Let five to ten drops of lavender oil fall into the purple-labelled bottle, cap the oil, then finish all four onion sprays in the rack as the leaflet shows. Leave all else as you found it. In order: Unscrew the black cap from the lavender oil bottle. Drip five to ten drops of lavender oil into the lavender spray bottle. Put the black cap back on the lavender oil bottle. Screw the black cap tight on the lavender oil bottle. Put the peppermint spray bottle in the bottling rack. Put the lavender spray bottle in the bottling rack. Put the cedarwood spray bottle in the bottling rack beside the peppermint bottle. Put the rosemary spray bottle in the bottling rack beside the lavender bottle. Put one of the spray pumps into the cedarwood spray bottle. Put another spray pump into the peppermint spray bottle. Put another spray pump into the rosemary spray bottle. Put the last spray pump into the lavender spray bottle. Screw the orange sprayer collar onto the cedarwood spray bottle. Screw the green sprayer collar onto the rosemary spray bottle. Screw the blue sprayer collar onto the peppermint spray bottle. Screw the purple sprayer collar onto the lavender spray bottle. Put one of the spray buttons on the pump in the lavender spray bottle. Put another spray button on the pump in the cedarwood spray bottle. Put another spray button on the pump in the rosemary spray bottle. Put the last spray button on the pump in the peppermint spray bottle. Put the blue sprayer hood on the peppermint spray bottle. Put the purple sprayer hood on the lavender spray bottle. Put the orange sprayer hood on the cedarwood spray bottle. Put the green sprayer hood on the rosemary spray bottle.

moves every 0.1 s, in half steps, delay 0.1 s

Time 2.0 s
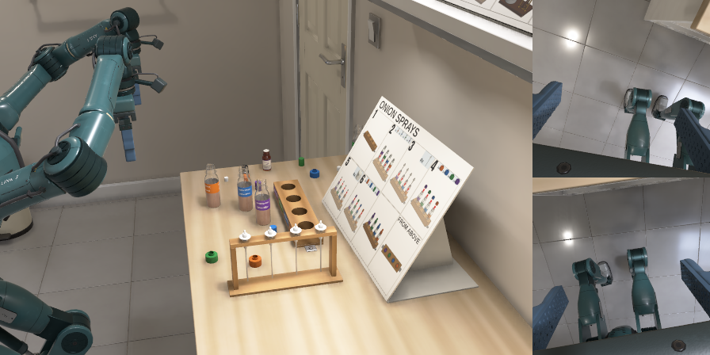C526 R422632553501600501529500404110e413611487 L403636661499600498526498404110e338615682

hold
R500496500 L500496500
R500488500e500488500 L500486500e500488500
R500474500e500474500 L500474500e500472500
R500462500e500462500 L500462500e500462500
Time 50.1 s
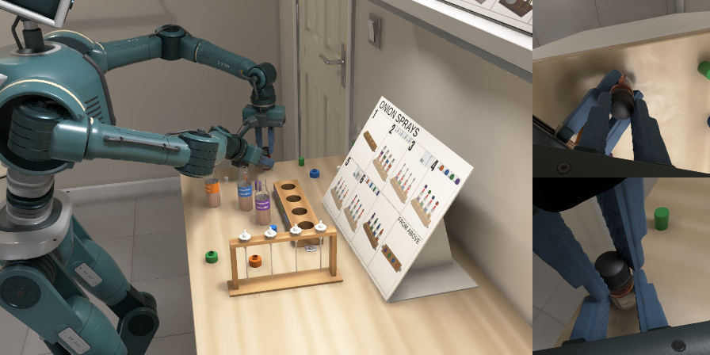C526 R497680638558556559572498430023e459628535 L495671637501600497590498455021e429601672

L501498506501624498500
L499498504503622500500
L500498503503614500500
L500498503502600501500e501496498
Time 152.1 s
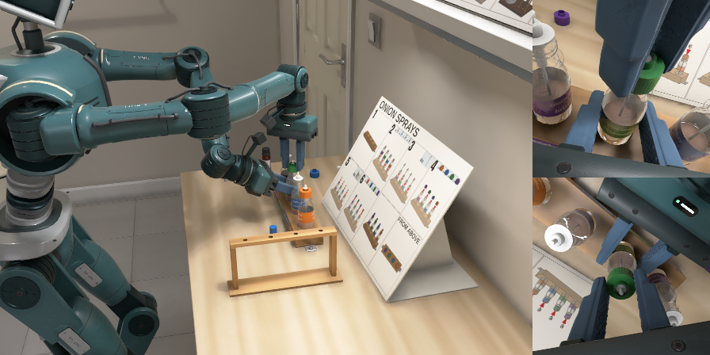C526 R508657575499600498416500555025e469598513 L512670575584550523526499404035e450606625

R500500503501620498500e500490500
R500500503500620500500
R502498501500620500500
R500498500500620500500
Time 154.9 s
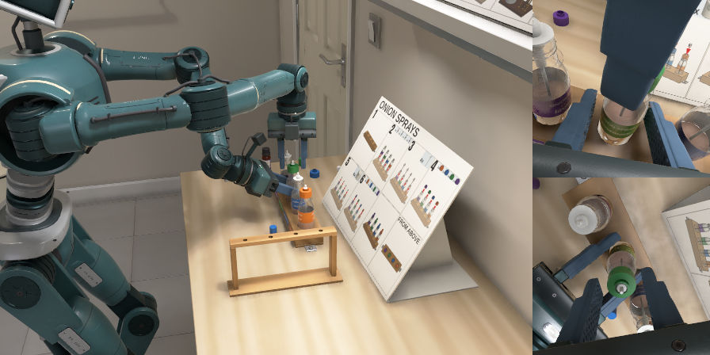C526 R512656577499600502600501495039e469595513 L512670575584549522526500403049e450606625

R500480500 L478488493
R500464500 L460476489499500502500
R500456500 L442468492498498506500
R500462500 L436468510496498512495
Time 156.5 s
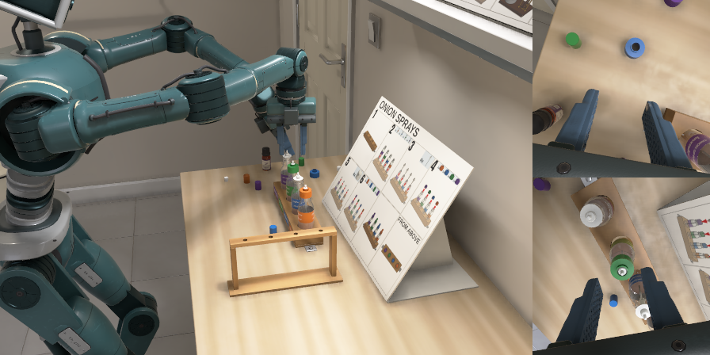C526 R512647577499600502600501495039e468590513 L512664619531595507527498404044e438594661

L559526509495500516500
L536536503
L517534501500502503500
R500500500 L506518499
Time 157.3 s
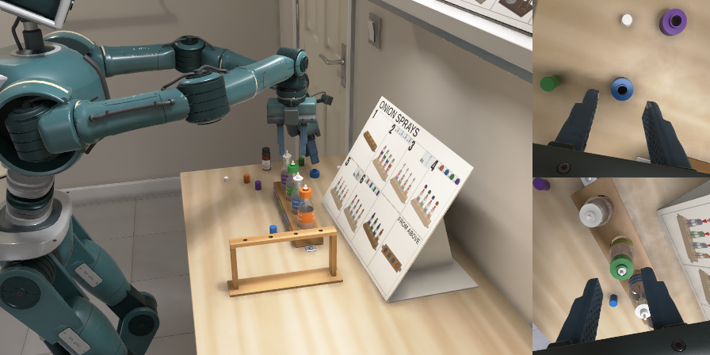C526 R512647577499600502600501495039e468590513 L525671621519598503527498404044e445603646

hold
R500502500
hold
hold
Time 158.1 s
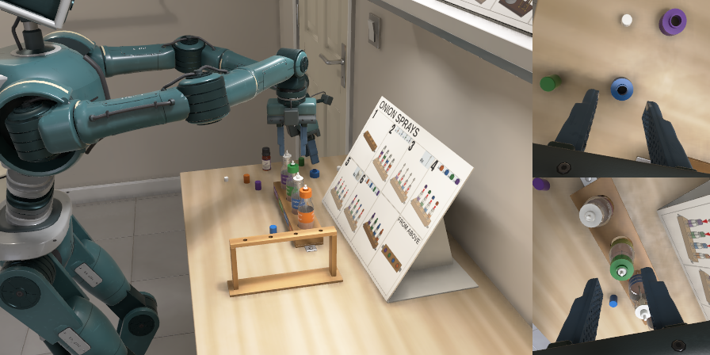C526 R512648577499600502600501495039e468590513 L525671621519598503527498404044e445603646

hold
L503514500
L506528499
L507540501
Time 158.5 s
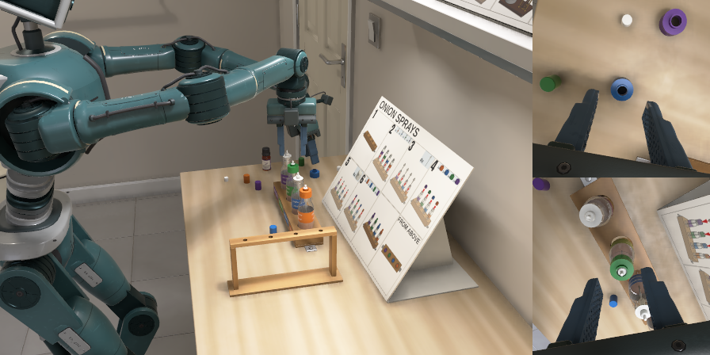C526 R512648577499600502600501495039e468590513 L526672621519598503527498404044e445604645

L507542503
L507538503
L504532501
L503520500
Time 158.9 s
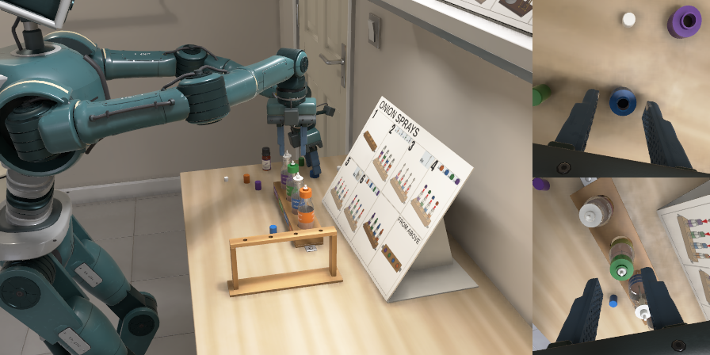C526 R512648577499600502600501495039e468590513 L527680622519598503527498404044e446609642

L503510500
hold
hold
hold
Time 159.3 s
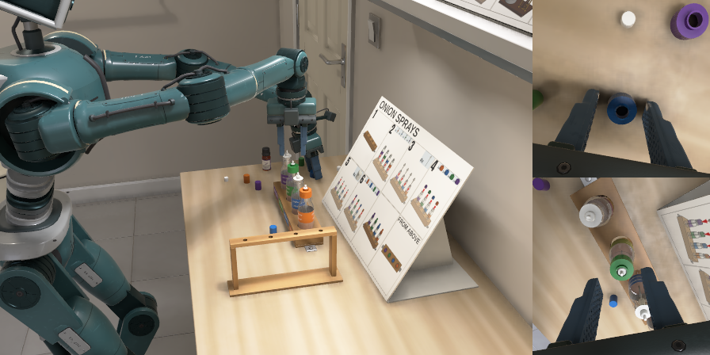C526 R512648577499600502600501495039e468590513 L528683622519598503527498404044e447611640

L499500502500498500460
L500500500500498500460
L500500500500500500460
hold
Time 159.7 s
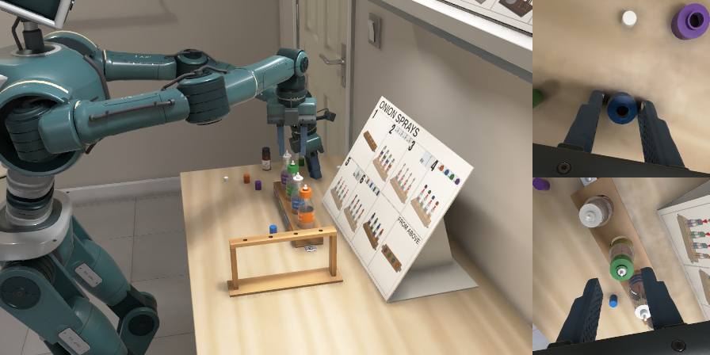C526 R512648577499600502600501495039e468590513 L528683622519598503527498404031e447611640

hold
hold
hold
hold
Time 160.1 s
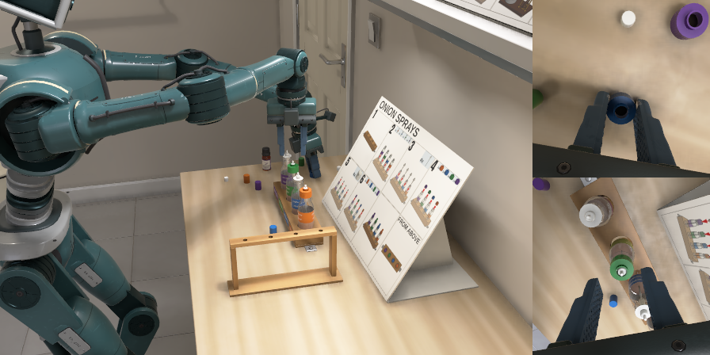C526 R512648577499600502600501495039e468590513 L528683622519598503527498404026e447611640

hold
hold
hold
hold
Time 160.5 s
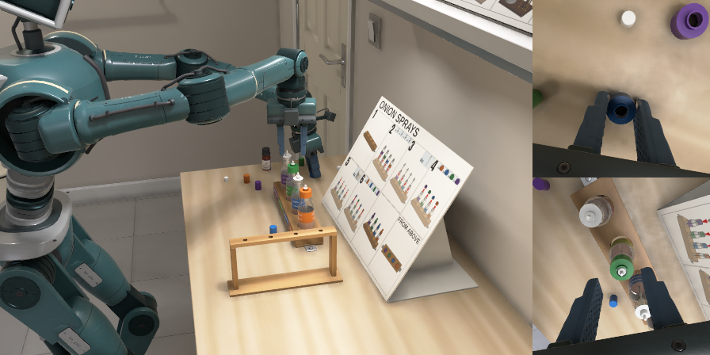C526 R512648577499600502600501495039e468590513 L528683622519598503527498404026e447611640

R493500492500484500500
R485500480500464500500
R478500467500440500500
R473502460500422500500e498492445
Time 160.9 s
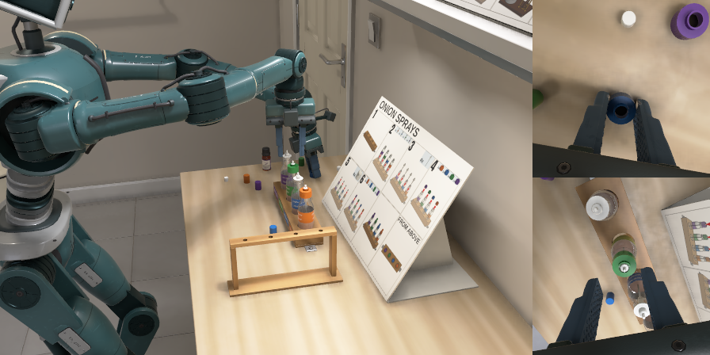C526 R511648575499600502600501507039e469590510 L528683622519598503527498404026e447611640

R468502459500412500500
R469500462500408500500
R470498463500408500500
R472498465499408502500
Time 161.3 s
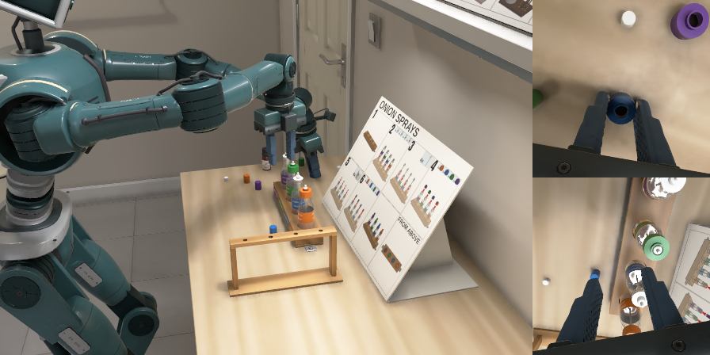C526 R503648568499600501578500563039e468589499 L528683622519598503527498404026e447611640

R473498466499406502500
R475500467500406500500
R477500468500408500500
R477500468500408500500 L500498500
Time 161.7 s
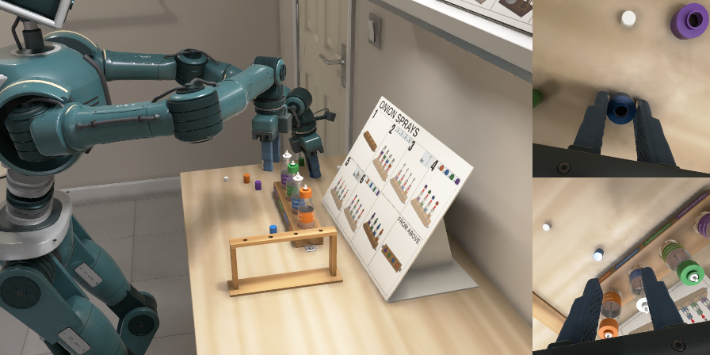C526 R496647560499600500522500598039e467590489 L528683622519598503527498404026e447611640

R477500468499406502500 L500480500500502500500
R479502468499406502500 L499458494500504500500
R479500468500406500500 L495436478500510500500
R477500468500408500500e486500463 L487426459500516500500
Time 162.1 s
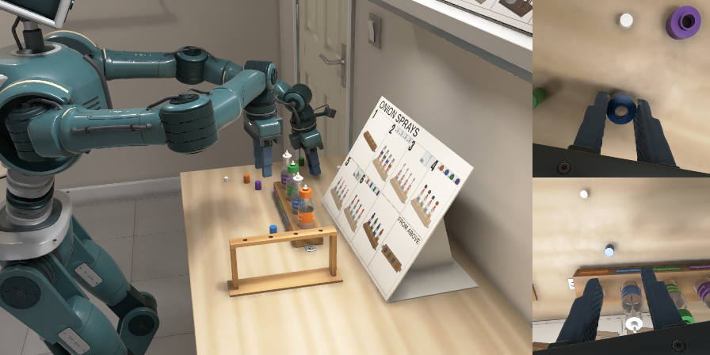C526 R490648553499600499457501590039e465592482 L527679621519598503526498403026e446608641

R477498471500408500500e487496469 L486422438500522503500
R477498474499406502500 L484428423500526503500
R478500473500406503500 L483432412499528502500
R477500468502406501500 L480434410500530500500
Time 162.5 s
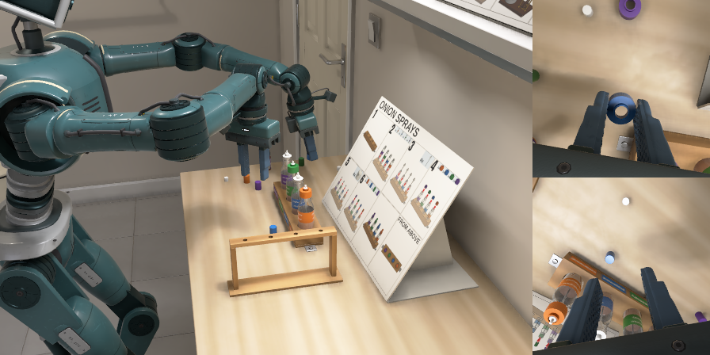C526 R485647544500600498406501535039e461592473 L524662607519598500509498400026e447598641

R478500467500408500500 L480438407500532500500
R478500467500406500500 L479442404500532500500
R478500467500406500500 L481450403499530502500
R476500466500406500500e479502468 L478460403500528500500
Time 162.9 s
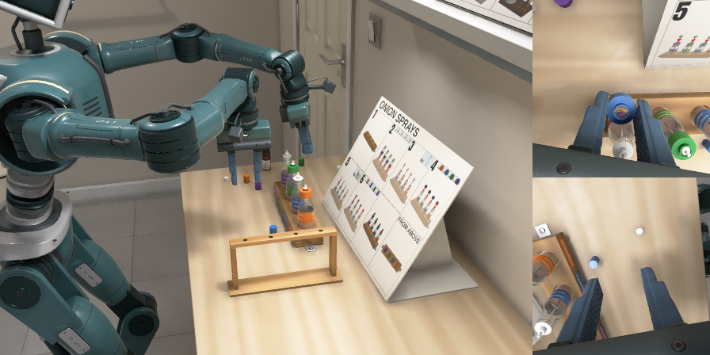C526 R482647537501600499403500478039e458594468 L520650590518598496489498401026e448593635

R473500466499406502500e478500467 L476468396500528500500
R472502468499408502500e478502470 L476476396498526499500
R472502465500408500500e473504466 L480492407498522499500
R472500462500406500500 L484506421498520499500
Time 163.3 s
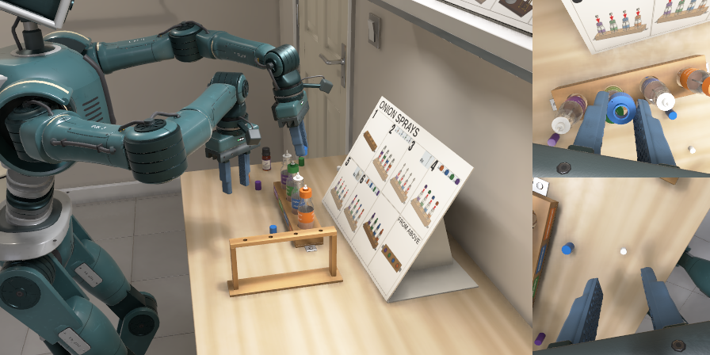C526 R478647529501600499438500422039e454594461 L515643569517598493469498405026e449590623

R470500461499410502500 L490524451500514500500
R470500461499416502500 L496532479
R475500467499432502500 L500524497
R482500475500454500500
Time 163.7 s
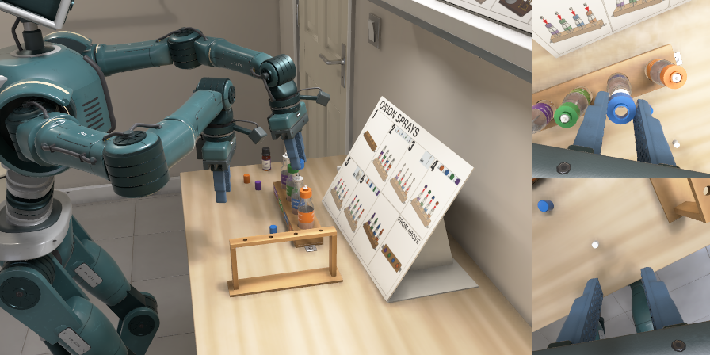C526 R473648521502600500497500400039e447596453 L513647558516598491460498408026e449593616

R490500487500476500500 L500500500
hold
R500500500
hold
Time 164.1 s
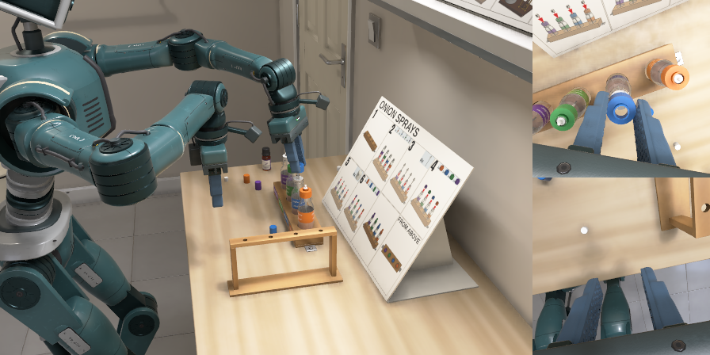C526 R471648518502600500519500402039e444596450 L513648558517598491460498408026e449593616

hold
hold
hold
hold
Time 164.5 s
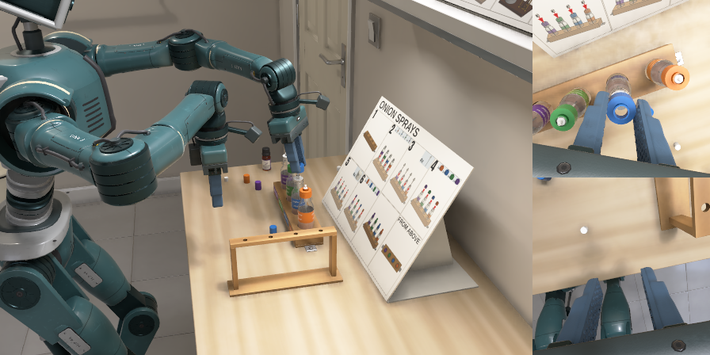C526 R471648518501600500519500402039e444596450 L513648558517598491460498408026e449593616

L500502500
L500506500
L500512500
L500512500
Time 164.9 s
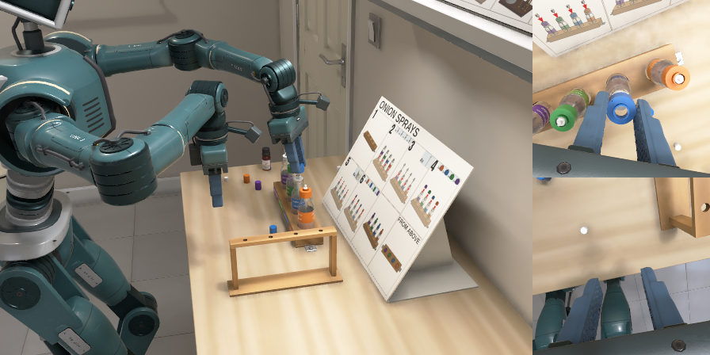C526 R471648518501600500519500402039e444596450 L513648558517598491460498408026e449593616

L498512499
L498512499
L499514502
L499514502
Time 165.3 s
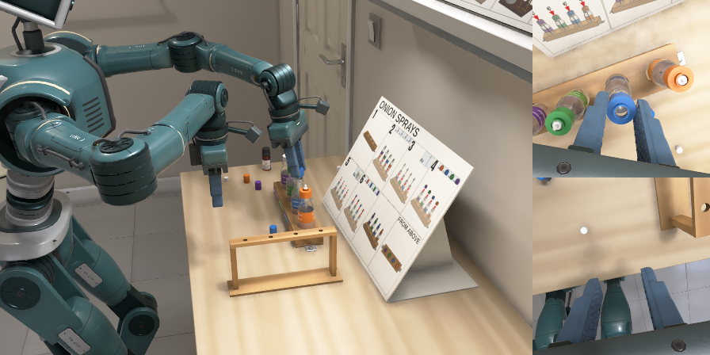C526 R471648518501600500519500402039e444596450 L513651557517598491460498408026e450595616

L500512503
L500510500
L500510500
L500510500
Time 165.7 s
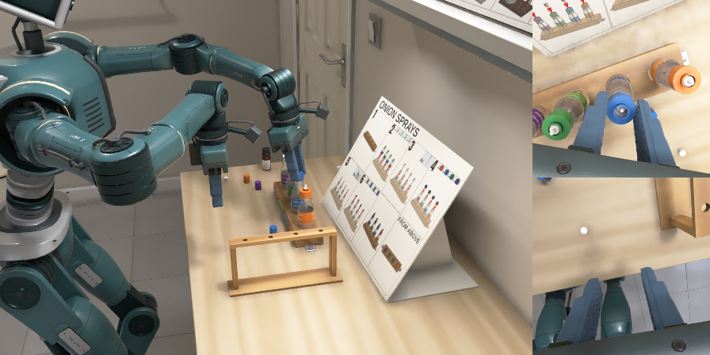C526 R471648518501600500519500402039e444596450 L513653558516598491460498408026e450596616

L500510500
L500510500
L500500500
hold
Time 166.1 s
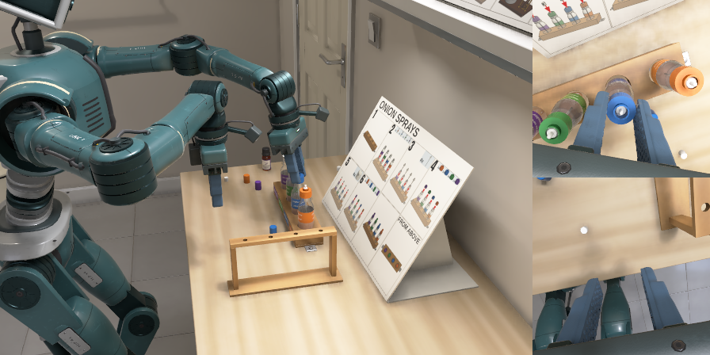C526 R471647518502600500519500402039e444596450 L513655558517598491460498408026e450597616

hold
hold
hold
hold
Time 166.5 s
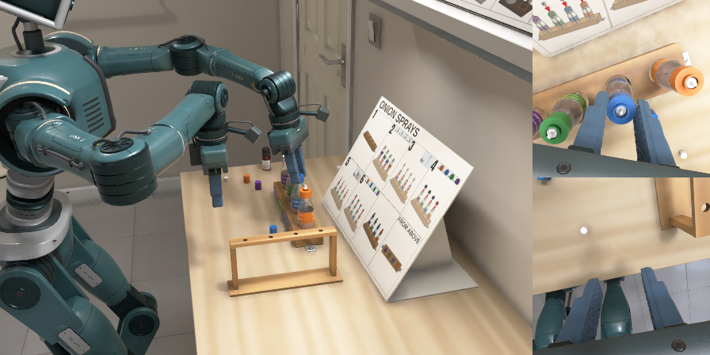C526 R471648518501600500519500402039e444597450 L513655558517598491460498408026e450597616

hold
hold
hold
hold
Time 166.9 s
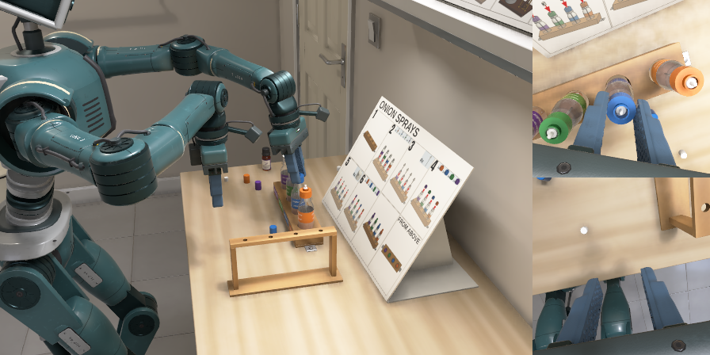C526 R471648518501600500519500402039e444596450 L513655558517598491460498408026e450597616

hold
hold
hold
hold
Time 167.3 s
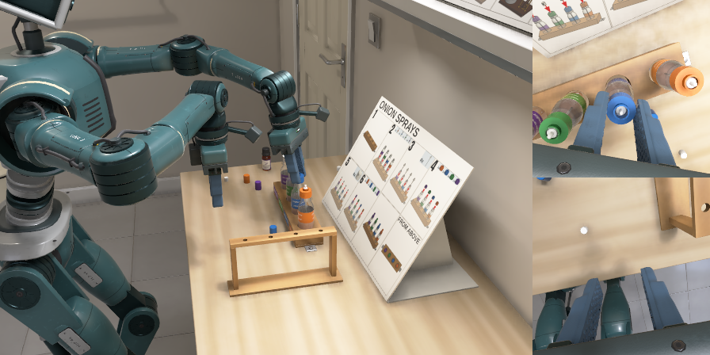C526 R471648518501600500519500402039e444596450 L513655558517598491460498408026e450597616

L500500500500500500514
L500500500500500500513
hold
hold
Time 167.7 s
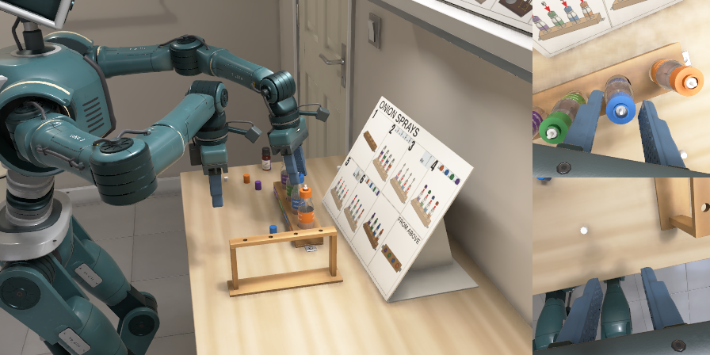C526 R471648518501600500519500402039e444596450 L513655558517598491460498408039e450597616

L498494499
L498476499
L494460501
L481450505
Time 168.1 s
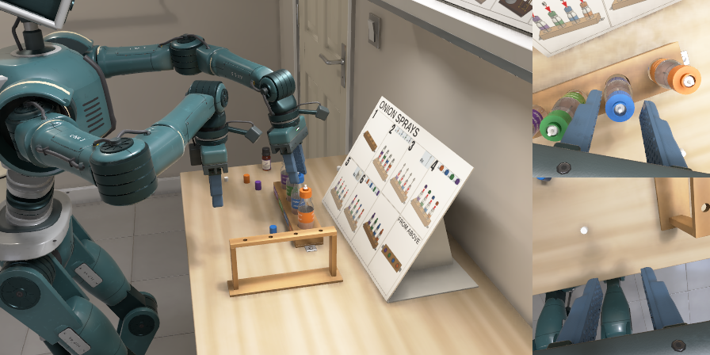C526 R471648518501600500519500402039e444596450 L513651558517598491460498408039e450594617

L458454510
L429472518
L406494522500500500500
L397506523
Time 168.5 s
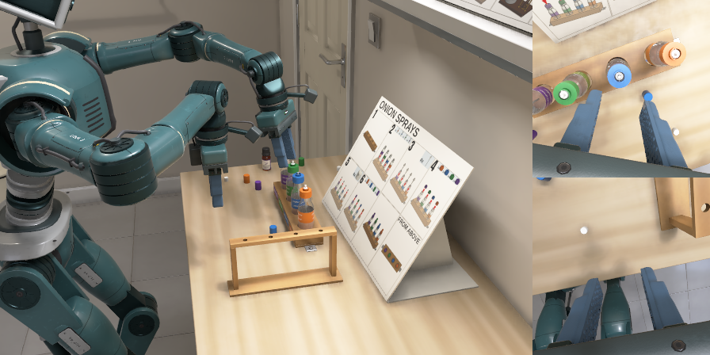C526 R471648518501600500519500402039e444596450 L504644559517598491460498408039e449589625

R505498504500500500505 L394508523
R519496515 L392508524
R536492532 L392506524
R557488551 L396508524
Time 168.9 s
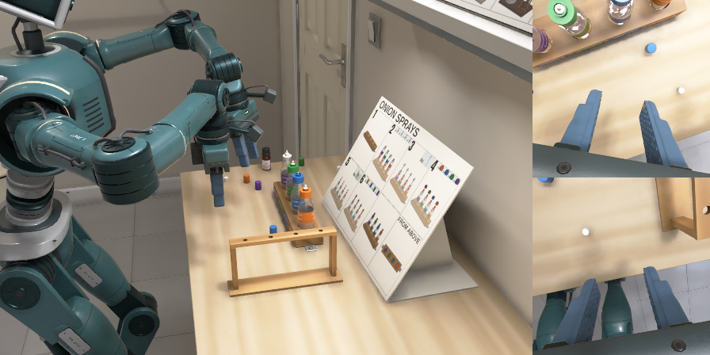C526 R473647520501600500519500402044e446596451 L482645564518598491460499408039e446585640

R573484563 L404508521e485484532
R579482571 L428506517
R582480573 L451504510
R582482573 L476504504
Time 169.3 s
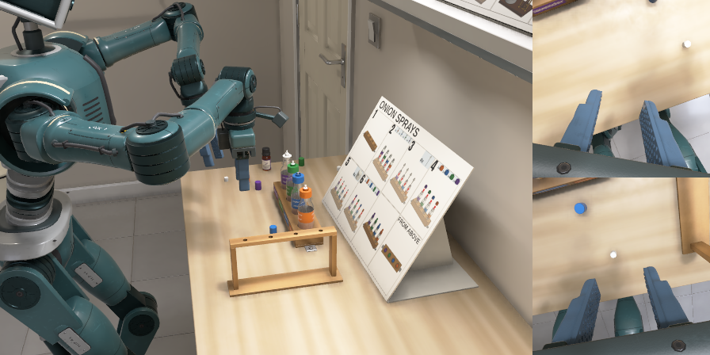C526 R486644532501600500519500402044e457595464 L463646568518598491460499408039e442582647

R582484571
R585484570 L500500500
R583488566
R572502557
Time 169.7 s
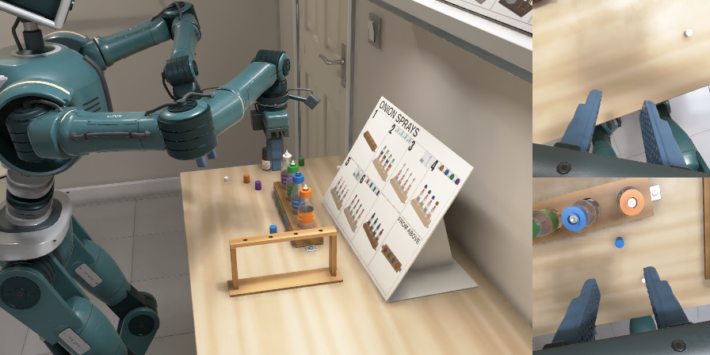C526 R503641547501600500519500402044e465593484 L460647569517598491460498408039e442582648

R552518544
R530534524
R511536509
R503524500
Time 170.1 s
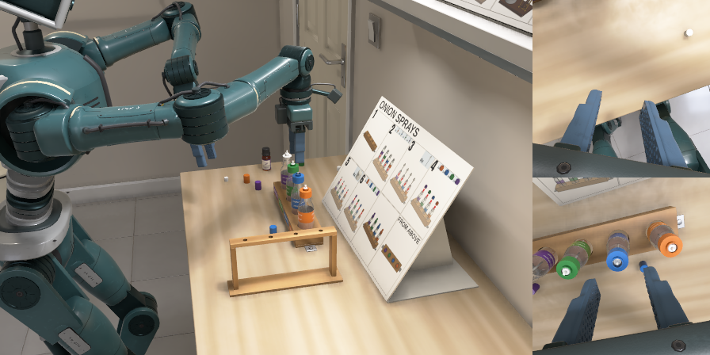C526 R514643556501600500519500402044e469594498 L460647569517598491460498408039e442582648

hold
hold
hold
hold
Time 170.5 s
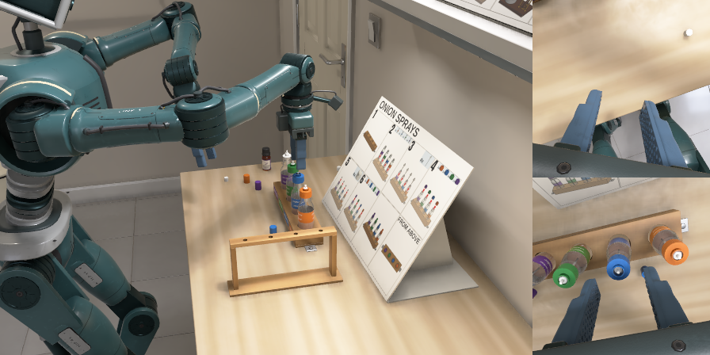C526 R515646556501600500519500402044e469596498 L460647569517598491460498408039e442582648

hold
hold
hold
R499520502
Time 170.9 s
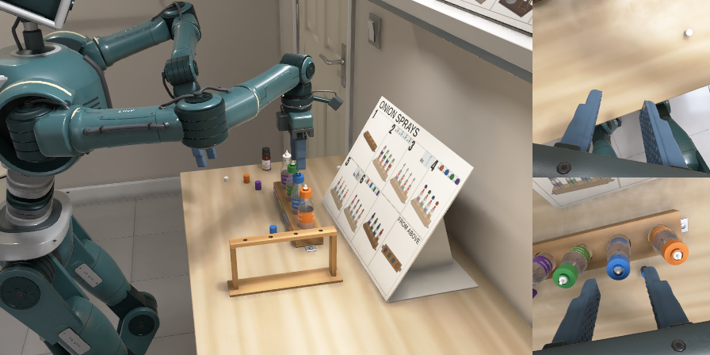C526 R515646556501600500519500402044e469596498 L460647569517598491460498408039e442582648

R499540504
R499548504
R499542504
R499528502
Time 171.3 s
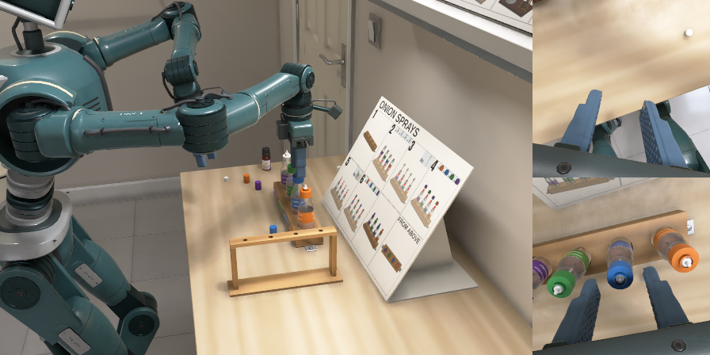C526 R515653557501600500519500402044e469599498 L460647569517598491460498408039e442582648

R500514500
R500504500
R500502500
R500500500500500500460
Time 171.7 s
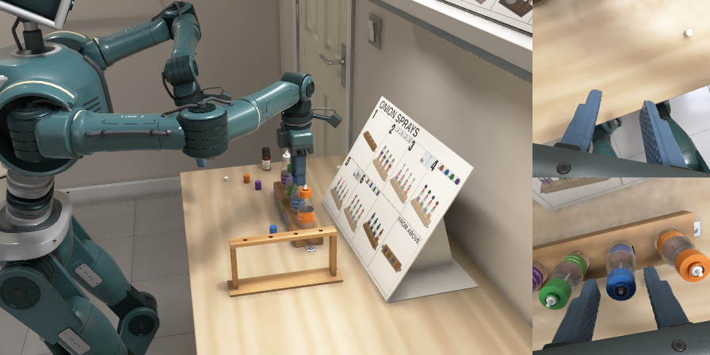C526 R514657557501600500519500402044e469601498 L460647569517598491460498408039e442582648

R500500500500500500460
R502502501500500500460
hold
hold
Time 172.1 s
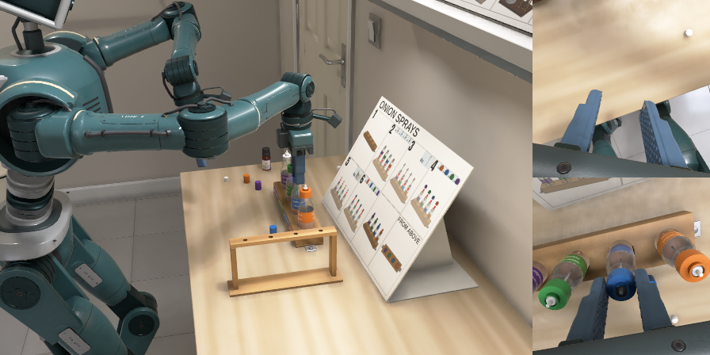C526 R515657557501600500519500402026e469601498 L460647569517598491460498408039e442582648

hold
hold
hold
hold
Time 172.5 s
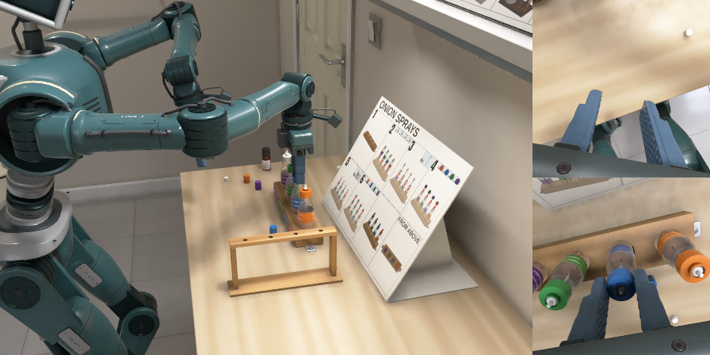C526 R515657557501600500519500402026e469601498 L460647569517598491460498408039e442582648

L503502500500500500511
L517508495501496493500
L536516487501490486500
L562524477501478470500
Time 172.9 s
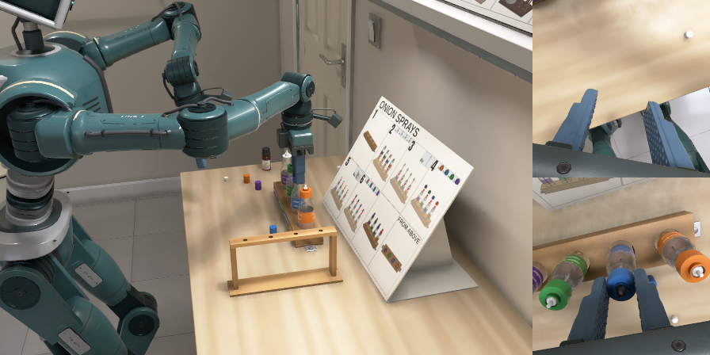C526 R515657557501600500519500402026e469601498 L461647568519598491461499408050e442582647

L582532471502468456500
L595532468499462443500
L600530467496460435500
L602530469491462431500
